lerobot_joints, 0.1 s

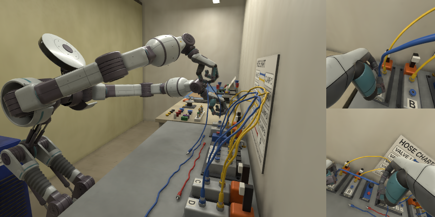R joints 148 -7 -85 50 68 -86 61, 912 241 323, 7 -1 -100, 99 -9 8, 0, tips 24 47 134, 28 66 136, 9 56 79. L joints 121 56 -76 77 66 -58 68, 984 435 99, 26 -38 -89, -83 -56 0, 0, tips 24 -42 132, 27 -69 135, 9 -56 79. Torso joints 280. Base. Camera 1027 -892 433, -30 93 -22, 95 32 1
{"right_j1.pos": 147.7, "right_j2.pos": -7.3, "right_j3.pos": -85.0, "right_j4.pos": 49.6, "right_j5.pos": 68.1, "right_j6.pos": -86.2, "right_j7.pos": 61.3, "right_grip.pos": 0, "right_thumb_x.pos": 24.4, "right_thumb_y.pos": 47.2, "right_thumb_z.pos": 134.1, "right_index_x.pos": 28.1, "right_index_y.pos": 66.0, "right_index_z.pos": 136.0, "right_middle_x.pos": 9.0, "right_middle_y.pos": 56.3, "right_middle_z.pos": 78.7, "left_j1.pos": 121.2, "left_j2.pos": 55.6, "left_j3.pos": -75.7, "left_j4.pos": 76.6, "left_j5.pos": 65.8, "left_j6.pos": -58.3, "left_j7.pos": 67.6, "left_grip.pos": 0, "left_thumb_x.pos": 23.9, "left_thumb_y.pos": -42.3, "left_thumb_z.pos": 132.4, "left_index_x.pos": 27.4, "left_index_y.pos": -69.5, "left_index_z.pos": 135.1, "left_middle_x.pos": 9.0, "left_middle_y.pos": -55.7, "left_middle_z.pos": 78.7, "t1.pos": 279.7, "forward.pos": 0.0, "left.pos": 0.0, "turn_left.pos": 0.0}

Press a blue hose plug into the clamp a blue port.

{"right_j1.pos": 147.1, "right_j2.pos": -7.5, "right_j3.pos": -85.1, "right_j4.pos": 48.7, "right_j5.pos": 67.6, "right_j6.pos": -85.4, "right_j7.pos": 60.8, "right_grip.pos": 0, "right_thumb_x.pos": 25.0, "right_thumb_y.pos": 56.1, "right_thumb_z.pos": 129.4, "right_index_x.pos": 29.1, "right_index_y.pos": 57.6, "right_index_z.pos": 131.3, "right_middle_x.pos": 9.0, "right_middle_y.pos": 56.4, "right_middle_z.pos": 78.7, "left_j1.pos": 120.5, "left_j2.pos": 55.3, "left_j3.pos": -75.7, "left_j4.pos": 76.3, "left_j5.pos": 64.6, "left_j6.pos": -57.6, "left_j7.pos": 68.4, "left_grip.pos": 0, "left_thumb_x.pos": 25.2, "left_thumb_y.pos": -51.5, "left_thumb_z.pos": 128.2, "left_index_x.pos": 29.2, "left_index_y.pos": -60.4, "left_index_z.pos": 129.6, "left_middle_x.pos": 9.0, "left_middle_y.pos": -55.8, "left_middle_z.pos": 78.7, "t1.pos": 279.8, "forward.pos": 0.0, "left.pos": 0.0, "turn_left.pos": 0.0}
